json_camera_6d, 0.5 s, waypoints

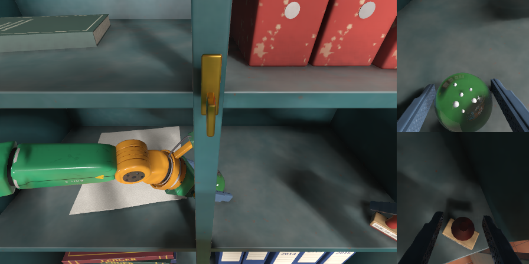R 376 152 378, 24 25 94, 93 22 -30, 56. L 40 119 472, 62 32 72, 50 54 -68, 79. Head 0 38. Camera 401, 0 -79 -61
{"right": {"position": [0.376, 0.152, 0.378], "rotation": [0.280, -0.942, 0.184, 0.928, 0.217, -0.302], "gripper": 0.056}, "left": {"position": [0.040, 0.119, 0.472], "rotation": [0.602, -0.780, -0.172, 0.503, 0.537, -0.677], "gripper": 0.079}, "head": [0.001, 0.658]}

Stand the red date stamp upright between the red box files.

{"right": {"position": [0.377, 0.152, 0.378], "rotation": [0.280, -0.942, 0.185, 0.928, 0.217, -0.302], "gripper": 0.000}, "left": {"position": [0.040, 0.119, 0.473], "rotation": [0.603, -0.780, -0.170, 0.504, 0.537, -0.677], "gripper": 0.059}, "head": [0.002, 0.658]}
